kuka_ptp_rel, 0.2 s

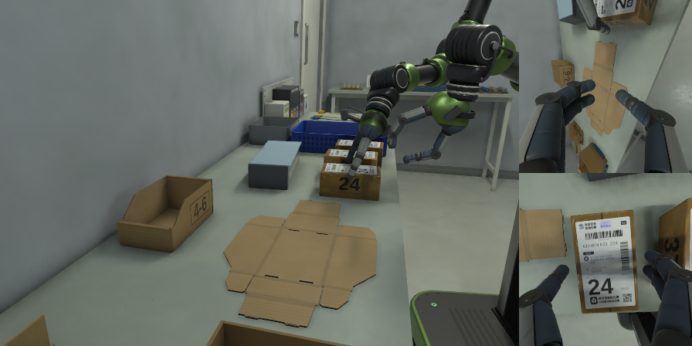R joints -45 22 65 15 -45 129, 526 206 77, 34 -5 -94, -13 -99 0, 108, tips 0 -63 145, 12 63 147, -12 62 147. L joints 33 -10 119 3 -105 -39, 445 374 165, 70 -8 -71, -71 8 -70, 29, tips 0 23 145, 12 -23 147, -12 -23 146. Torso joints 757. Base. Camera 639 1218 374, 12 -94 -30, -99 -13 -1

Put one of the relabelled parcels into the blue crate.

R: PTP_REL {A1 0.11, A2 0.77, A3 -4.06, A4 1.12, A5 3.15, A6 -1.53}
R: GRIP(99.6)
R: SET_thumb({thumb_x 0.0, thumb_y 3.2, thumb_z 0.0})
R: SET_index({index_x 0.0, index_y -2.8, index_z 0.0})
R: SET_middle({middle_x 0.0, middle_y -2.6, middle_z 0.0})
L: PTP_REL {A1 0.01, A2 -0.06, A3 0.08, A4 0.01, A5 0.00, A6 -0.01}
L: GRIP(29.2)
